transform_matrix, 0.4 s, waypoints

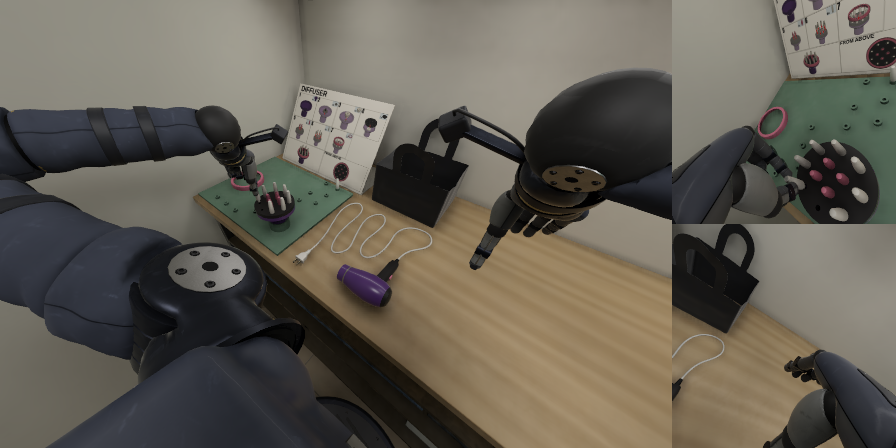R 435 76 235, 0 0 -100, 100 0 0, 96, tips 15 -12 123, 21 106 124, 4 106 125, -13 107 122, -28 104 102. L 260 571 145, 0 0 -100, -42 -91 0, 0, tips 16 -36 124, 16 -56 126, 6 -45 63, -10 -43 56, -22 -42 51. Base. Head 49 44. Camera 104 62 492, 47 54 -70, 76 -65 0
right matrix: 0.000 1.000 0.000 0.435 1.000 0.000 0.000 0.076 0.000 0.000 -1.000 0.235; gripper: 0.096; thumb: 0.015 -0.012 0.123; index: 0.021 0.106 0.124; middle: 0.004 0.106 0.125; ring: -0.013 0.107 0.122; little: -0.028 0.104 0.102
left matrix: 0.906 -0.422 0.001 0.260 -0.422 -0.906 0.003 0.571 -0.001 -0.003 -1.000 0.145; gripper: 0.000; thumb: 0.016 -0.036 0.124; index: 0.016 -0.056 0.126; middle: 0.006 -0.045 0.063; ring: -0.010 -0.043 0.056; little: -0.022 -0.042 0.051
base: 0.000 0.000 0.000
head: 0.859 0.774

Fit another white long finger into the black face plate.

left matrix: 0.906 -0.423 0.001 0.261 -0.423 -0.906 0.005 0.571 -0.001 -0.005 -1.000 0.142; thumb: 0.017 -0.044 0.122; index: 0.017 -0.048 0.123; ring: -0.011 -0.042 0.056; little: -0.022 -0.041 0.052
